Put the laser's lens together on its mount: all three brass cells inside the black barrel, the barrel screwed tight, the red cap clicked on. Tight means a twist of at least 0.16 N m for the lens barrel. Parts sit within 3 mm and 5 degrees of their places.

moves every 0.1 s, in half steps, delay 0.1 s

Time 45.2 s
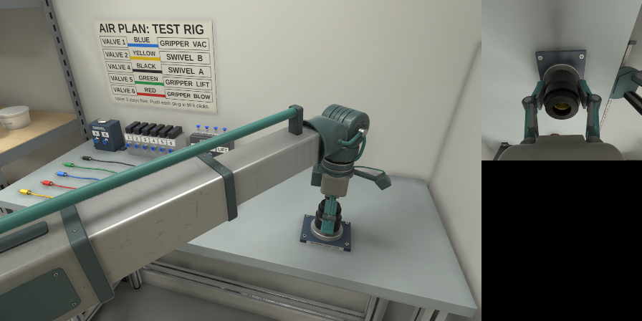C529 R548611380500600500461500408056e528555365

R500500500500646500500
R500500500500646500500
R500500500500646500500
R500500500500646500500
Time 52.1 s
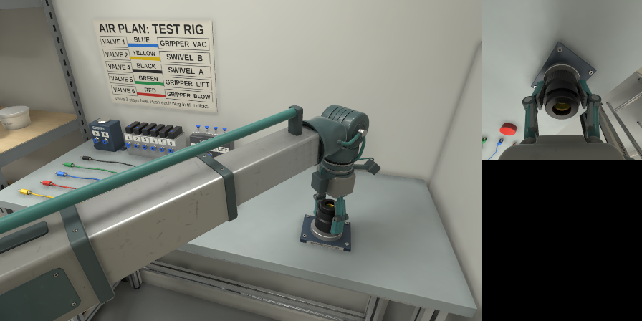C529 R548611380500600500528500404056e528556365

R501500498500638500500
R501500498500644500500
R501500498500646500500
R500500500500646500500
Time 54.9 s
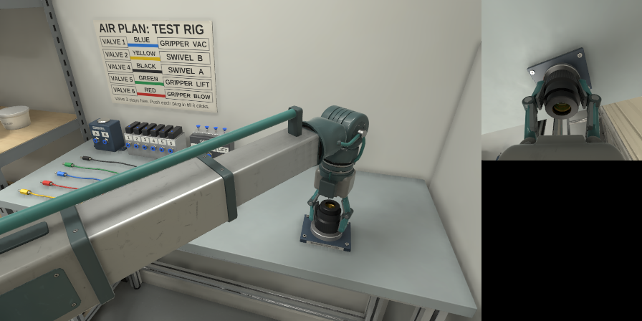C529 R548611380500600500578500437062e528556365

hold
hold
hold
hold
R500500500500454500500
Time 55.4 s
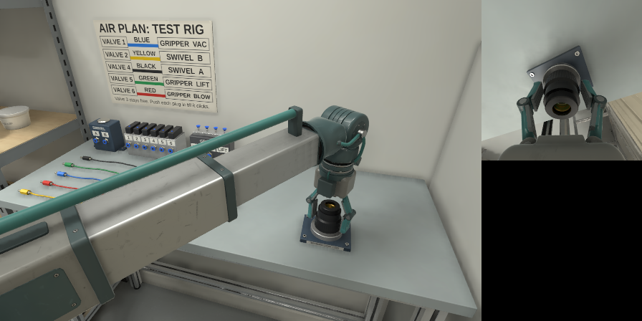C529 R548611380500600500576500435067e528556365

R500500500500408500500
R500500500500372500500
R500500500500360500500
R500500500500356500500
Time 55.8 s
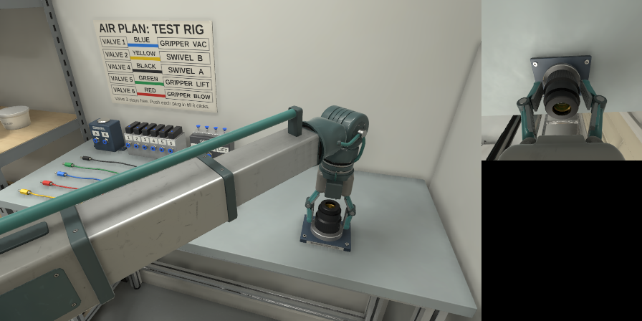C529 R548611380500600500598500480067e528556365

R500500500500356500500
R500500500500356500500
R500500500500356500500
R500500500499356502500
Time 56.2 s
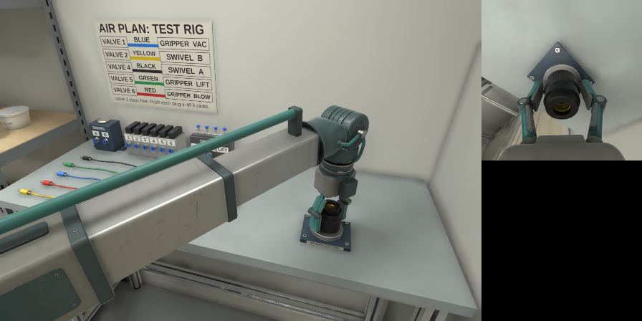C529 R548611380500600500581500558067e528556365

R500500500499356502500
R500500500500354500500
R500500500500354500500
R500500500500354500500
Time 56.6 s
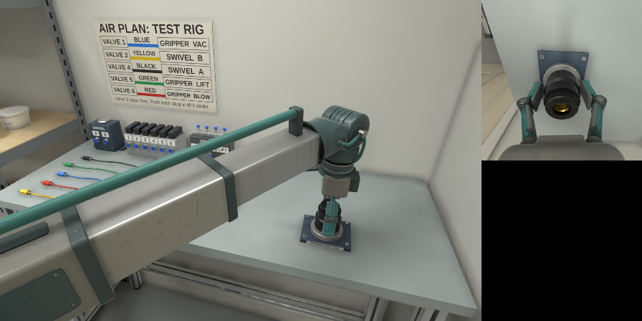C529 R548611380500600500501500600067e528556365

R500500500500356500500
R500500500500356500500
R500500500500356500500
R500500500500356500500
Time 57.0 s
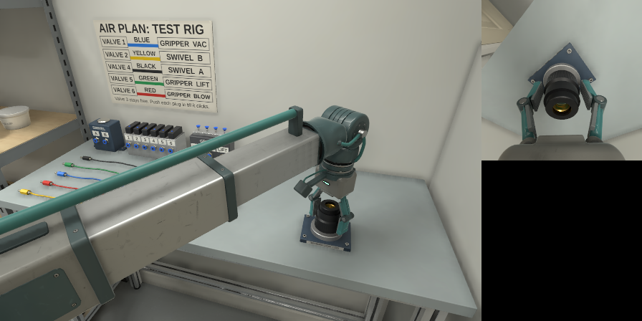C529 R548611380500600500434500575067e528556365

R500500500500354500500
R500500500500354500500
R500500500500354500500
R500500500500356500500
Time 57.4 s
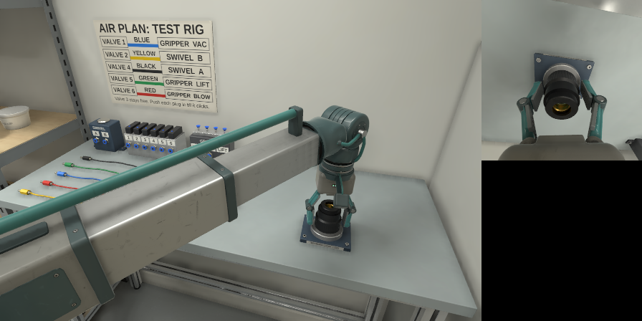C529 R548611380500600500400500491067e528556365

R500500500500356500500
R500500500500356500500
R500500500500356500500
R500500500500354500500
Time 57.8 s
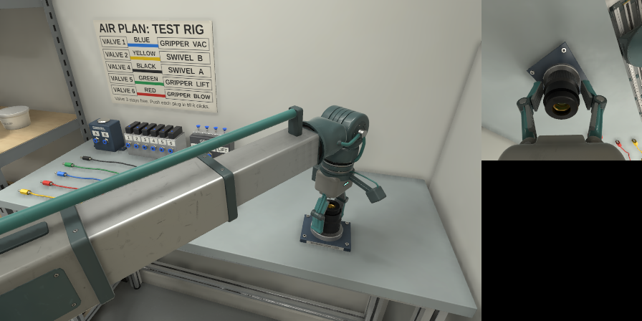C529 R548611380500600500431500427067e528556365

R500500500500354500500
R500500500500354500500
R500500500500364500500
R500500500500402500500
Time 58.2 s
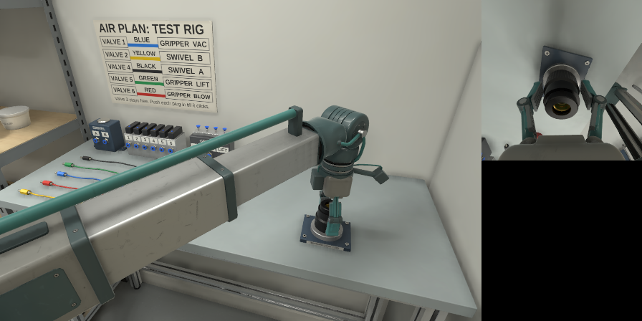C529 R548611380500600500508500400067e528556365

R500500500500446500500
hold
R500500500500494500479
hold
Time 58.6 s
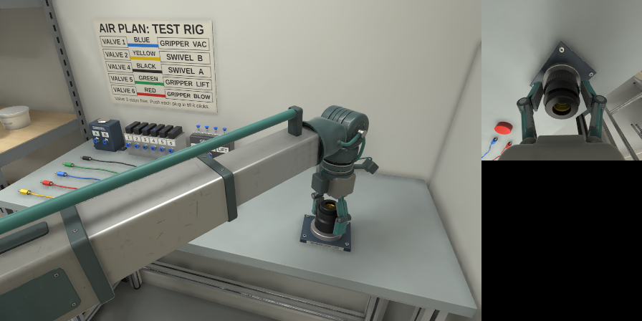C529 R548611380500600500540500408067e528556365

hold
hold
hold
hold
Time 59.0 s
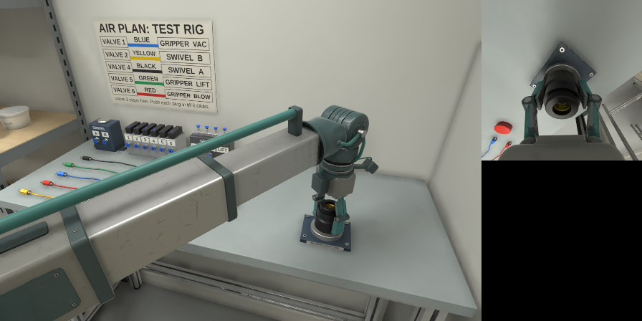C529 R548611380500600500540500408057e528556365

R501500498500508500500
R501502498500546500500
R501502498500590500500
R501502498500624500500
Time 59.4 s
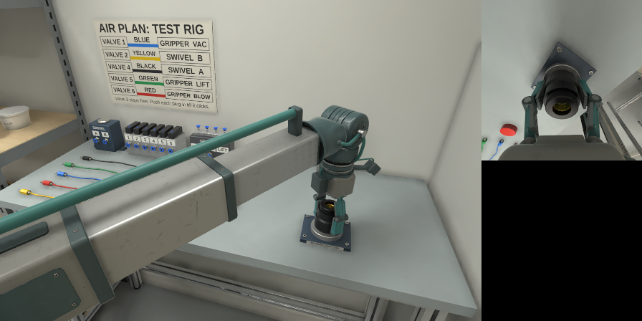C529 R548611380500600500520500402057e528556365

R501502498500640500500
R501502498500644500500
R501502498500646500500
R501502498500646500500
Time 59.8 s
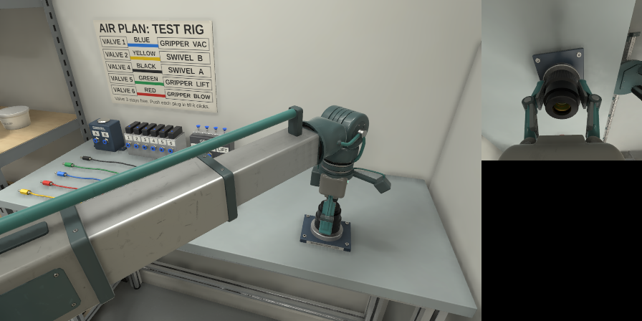C529 R548611380500600500452500412057e528556365

R501502498500646500500
R501502498500646500500
R501502498500646500500
R501502498500646500500
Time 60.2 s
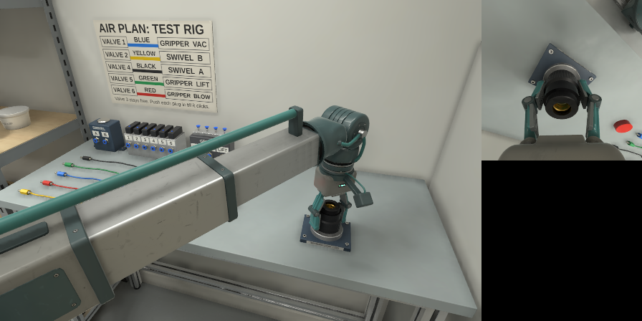C529 R548611380500600500403500477057e528556365

R501502498500646500500
R501502498500646500500
R501502498500646500500
R501502498500646500500
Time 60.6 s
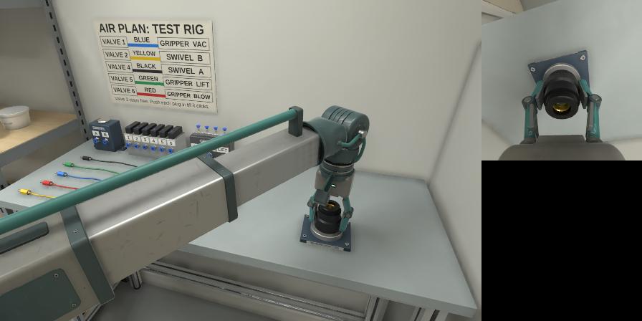C529 R548611380500600500418500557057e528556365

R499502497500646500500
R499502497500646500500
R499502497499646502500
R499502497499646502500
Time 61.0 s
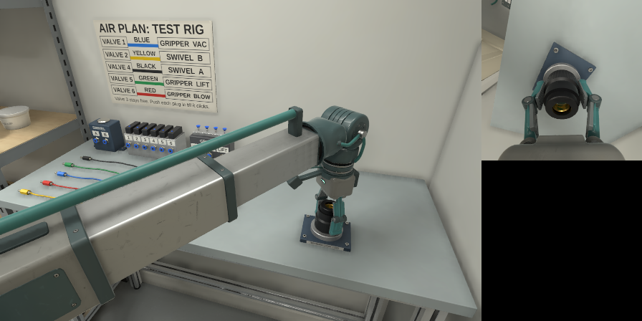C529 R548611380500600500497500600057e528556365

R499502497499646502500
R499502497500646500500
R498502499500646500500
R500502500500646500500
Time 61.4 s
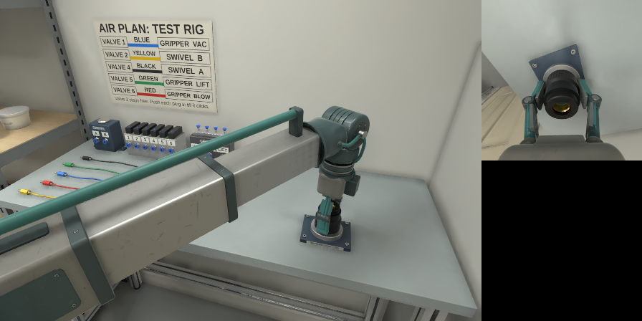C529 R548612380500600500565500576057e528556365

R500502500500646500500
R500502500500644500500
R500502500500644500500
R500502500500646500500
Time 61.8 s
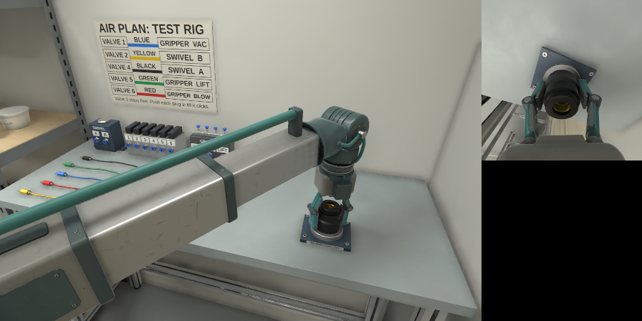C529 R548612380500600500600500503057e528556365

R500502500500638500510
R500502500500600500500
hold
hold
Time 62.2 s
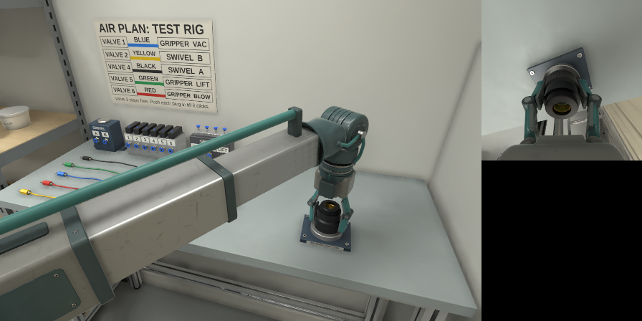C529 R548612380500600500577500436063e528556365

hold
hold
hold
hold
R500498500500454500500
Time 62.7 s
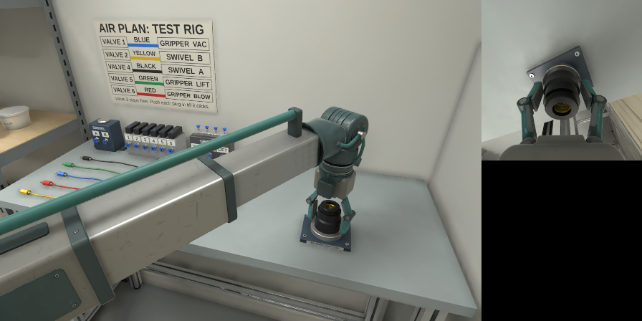C529 R548612380500600500575500434067e528556365

R500500500499408502500
R500500500499374502500
R500500500500362500500
R500500500500358500500
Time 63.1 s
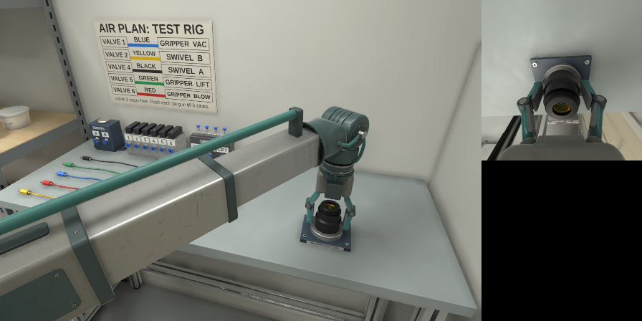C529 R548612380500600500598500478067e528556365

R500500500500356500500
R500500500500356500500
R500500500500356500500
R500500500500356500500
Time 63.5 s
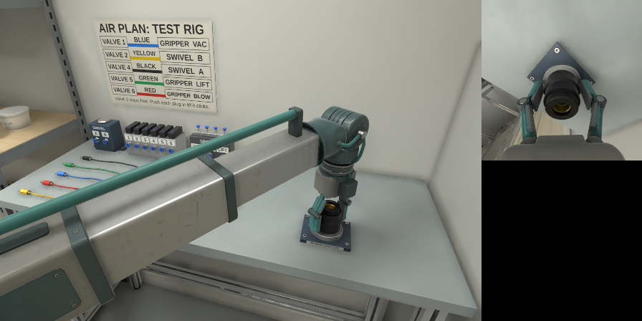C529 R548612380500600500582500557067e528556365

R500500500500356500500
R500500500500356500500
R500500500500356500500
R500500500500356500500
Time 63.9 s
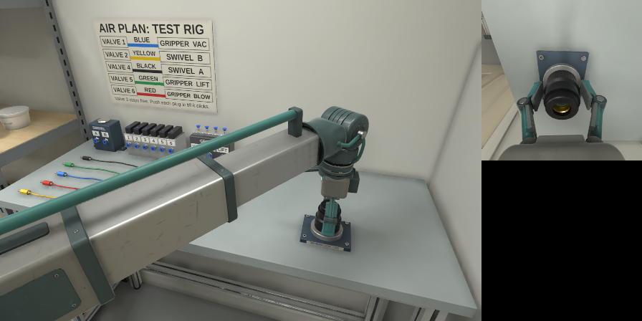C529 R548612380500600500513500599067e528556365

R500500500500356500500
R500500500500356500500
R501500498500356500500
R501500498500356500500
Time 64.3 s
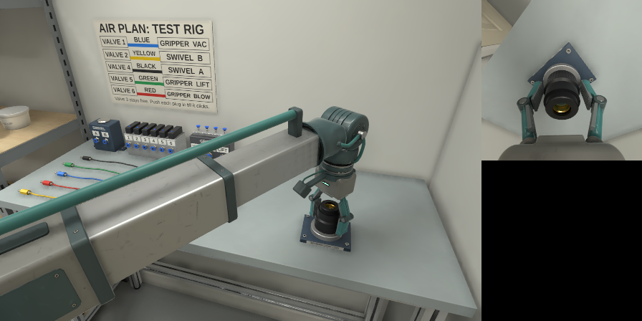C529 R548612380500600500436500577067e528556365

R500500500500356500500
R500500500500358500500
R500500500500356500500
R500500500500356500500
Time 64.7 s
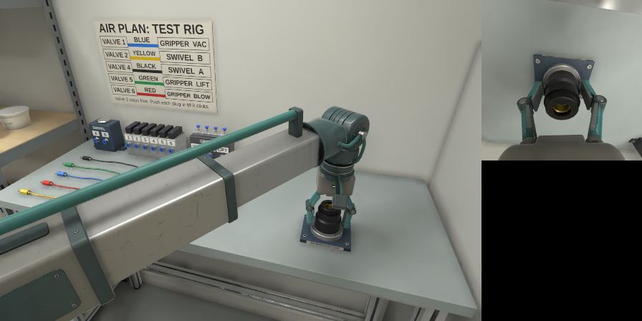C529 R548612380500600500400500495067e528556365

R500500500500356500500
R500500500500356500500
R500500500500356500500
R500500500500356500500
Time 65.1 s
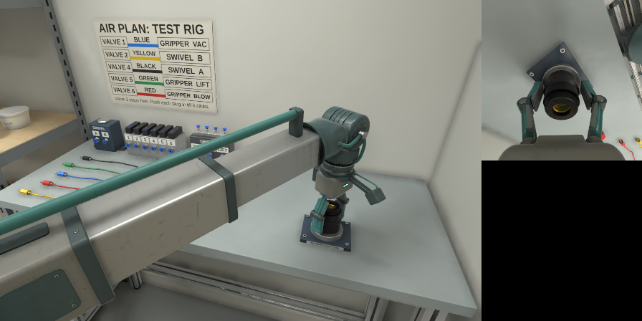C529 R548612380500600500429500430067e528556365

R500500500500364500500
R500500500500402500500
hold
hold
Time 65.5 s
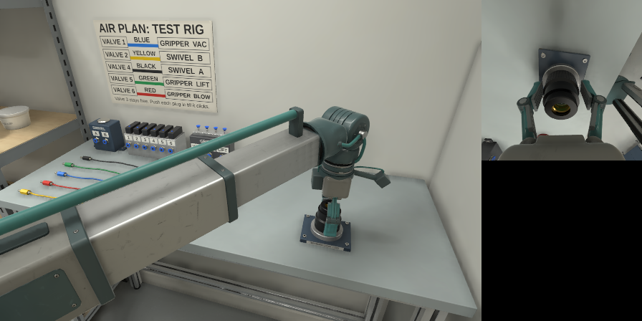C529 R548612380500600500492500400067e528556365

R500500500501494498479
hold
hold
hold
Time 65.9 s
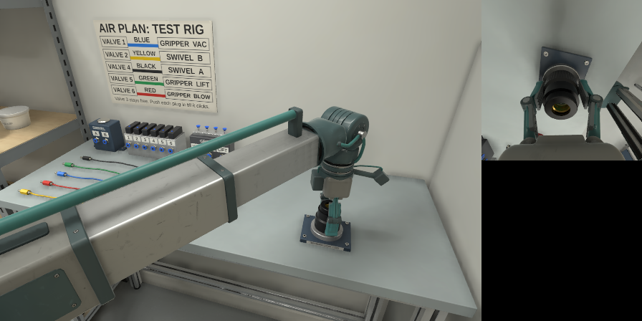C529 R548612380500600500495500400056e528556365

hold
hold
R501500498499508502500
R501500498499546502500
R501500498500588500500
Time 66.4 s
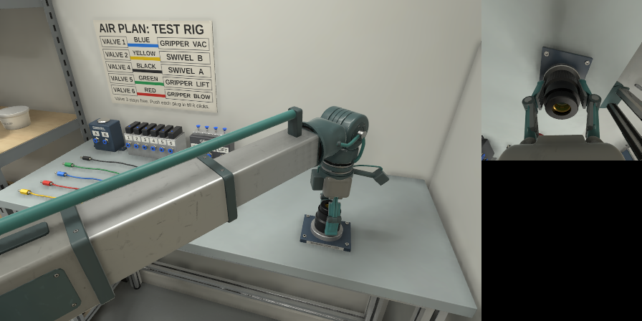C529 R548612380500600500494500400056e528556365

R500502500500620500500
R500502500500634500500
R500502500500640500500
R501502498500640500500
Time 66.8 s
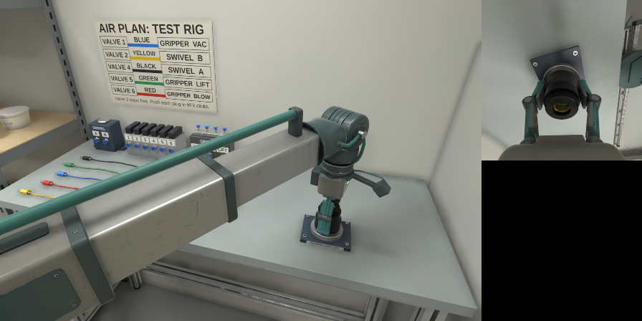C529 R548612380500600500433500426056e528556365

R501502498500640500500
R501502498500640500500
R500500500500640500500
R500500500500640500500
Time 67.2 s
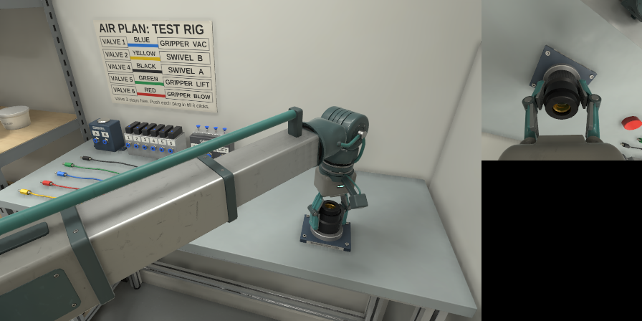C529 R548612380500600500401500487056e528556365

R500500500500640500500
R501500498500640500500
R501500498500640500500
R501500498500640500500
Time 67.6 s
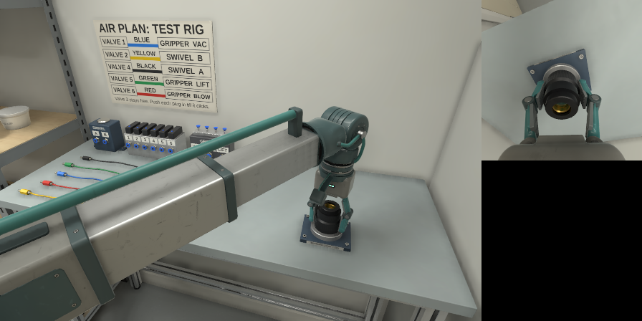C529 R548612380500600500422500562056e528556365

R501500498500640500500
R501500498500640500500
R501500498500640500500
R501500498500640500500
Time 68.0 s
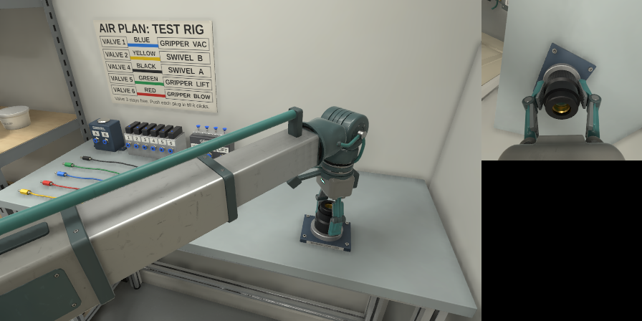C529 R548612380500600500491500600056e528556365

R501500498500640500500
R501500498500640500500
R501500498500640500500
R501500498500634500500
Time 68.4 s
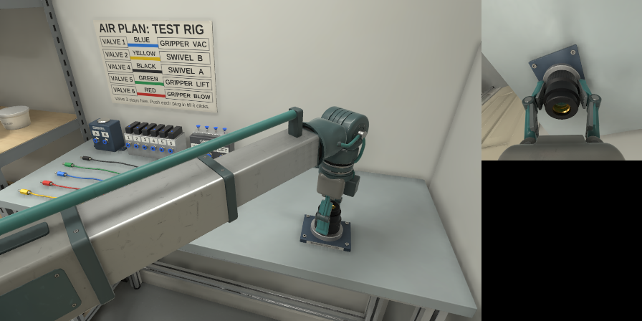C529 R548612380500600500572500570056e528556365

R497500501500598500500
hold
hold
hold
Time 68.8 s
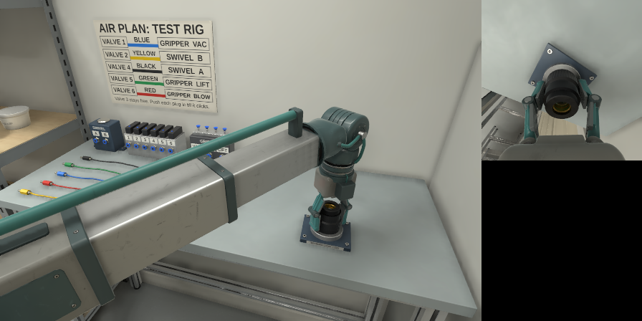C529 R548612380500600500596500528057e528556365

hold
hold
R500500500500504500516
hold
hold
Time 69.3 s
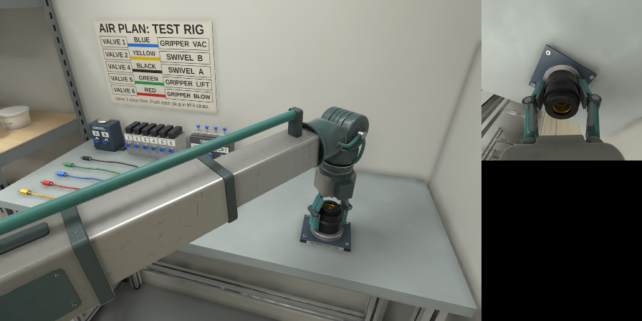C529 R548612380500600500597500525056e528556365

hold
hold
hold
hold
hold
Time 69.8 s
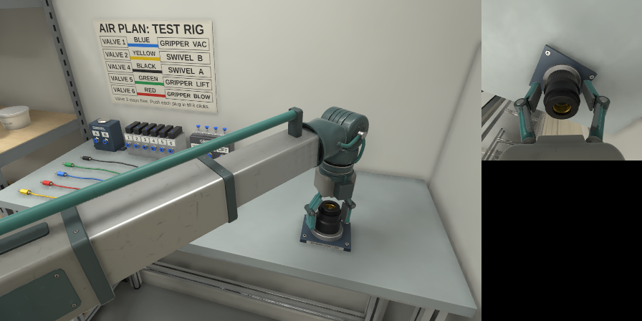C529 R548612380500600500597500524073e528556365

R500486500
R500470500
R500442500
R498424499
R493422502503502499500
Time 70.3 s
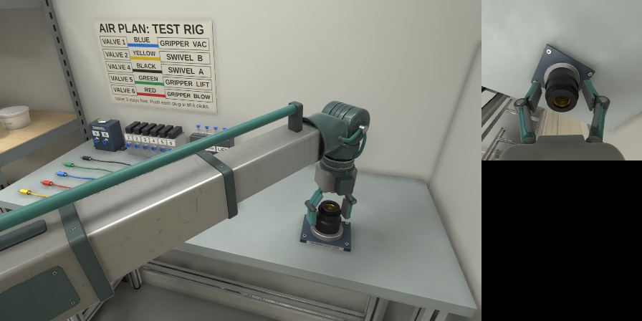C529 R548608380500600500597500524073e528553365

R483436507505504498500
R457460519515514494500
R432482532523522493500
R412500542530528491500
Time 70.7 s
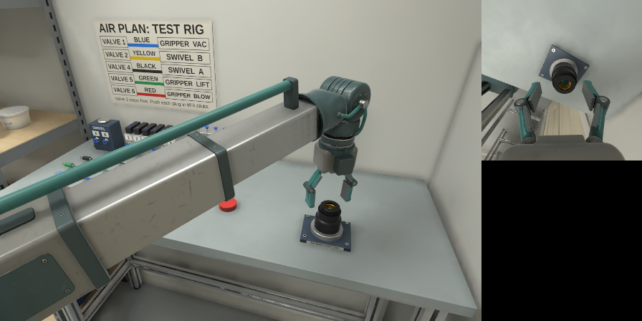C529 R545597381502600503598498521073e524543364

R403510547533530490503
R401518548535532491500
R400520546537532491500
R399522548538532494500
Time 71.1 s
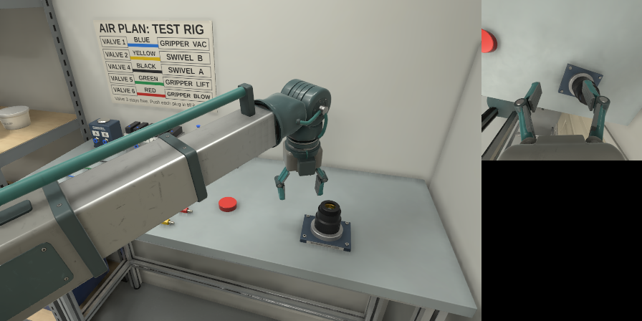C529 R530597388509598520599490503074e506545361

R400522546540532495500
R399522548539530497500
R400522546541530497500
R400524546540528499500
